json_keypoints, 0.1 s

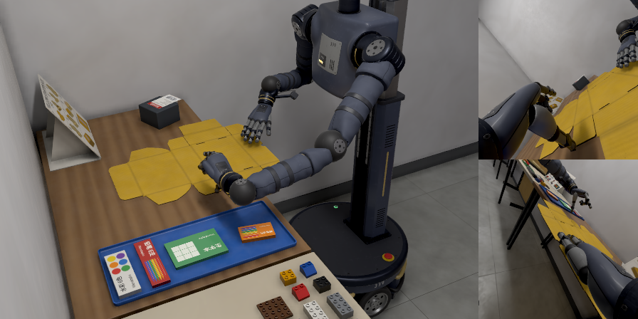R 336 -98 779, 18 18 -97, 69 67 26, 30, tips 56 104 74, 27 144 97, 4 154 102, -18 145 97, -40 121 88. L 637 171 884, 13 -74 -66, 0 67 -74, 72, tips 16 12 123, 15 -106 124, 6 -44 75, -10 -40 67, -21 -39 61. Base. Camera 1060 1442 1733, -32 -79 -52, -91 40 -5
{"right": {"points": [313.7, -119.3, 895.4, 318.4, -114.5, 773.0, 352.8, -80.9, 785.7], "thumb": [56.0, 103.9, 74.3], "index": [27.1, 143.6, 96.7], "middle": [4.5, 153.6, 101.7], "ring": [-17.6, 145.3, 97.0], "little": [-39.6, 120.7, 88.1]}, "left": {"points": [620.9, 259.2, 963.4, 636.6, 201.3, 849.8, 636.8, 140.0, 918.2], "thumb": [15.9, 12.1, 123.1], "index": [15.2, -105.7, 123.6], "middle": [6.3, -43.8, 74.9], "ring": [-10.2, -40.0, 66.7], "little": [-21.4, -38.7, 60.6]}, "base": [0.0, 0.0, 0.000]}

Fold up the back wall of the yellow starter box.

{"right": {"points": [313.8, -119.3, 894.3, 318.7, -114.2, 772.0, 352.6, -81.1, 784.6], "thumb": [55.9, 104.0, 74.2], "index": [27.1, 144.3, 96.2], "middle": [4.3, 153.3, 101.6], "ring": [-17.6, 145.2, 97.1], "little": [-40.2, 122.9, 85.1]}, "left": {"points": [620.9, 259.2, 963.4, 636.6, 199.3, 852.0, 636.8, 141.9, 916.1], "thumb": [15.4, 7.2, 125.0], "index": [15.3, -93.7, 125.6], "middle": [6.2, -43.5, 75.1], "ring": [-10.2, -39.9, 65.7], "little": [-21.2, -38.8, 60.8]}}
